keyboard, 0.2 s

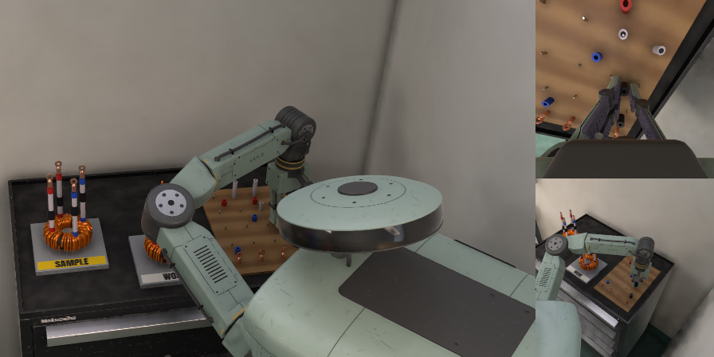R 156 1216 1635, 0 100 0, 81 0 59, 13. Base. Camera 1244, 6 56 83, 99 -10 0

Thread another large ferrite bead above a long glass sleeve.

> a1 r6 x13
